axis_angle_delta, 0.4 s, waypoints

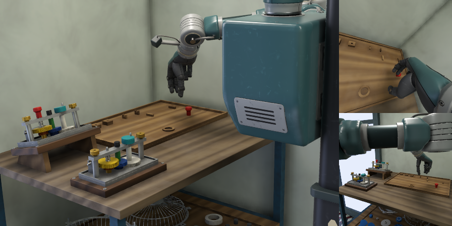R 595 -346 113, 0 0 -100, 84 -55 0, 42, tips 15 18 124, 24 75 126, 6 75 125, -10 40 66, -21 39 59. Camera -474 955 518, 62 -73 -27, -77 -64 -3

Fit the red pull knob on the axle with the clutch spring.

position: 3.1 -8.1 -2.3; rotation: -0.10 -0.37 -0.92 0.8; gripper: 4.2; thumb: 0.0 0.0 0.0; index: 0.0 0.0 0.0; middle: 0.0 0.0 0.0; ring: 0.0 0.0 0.0; little: 0.0 0.0 0.0
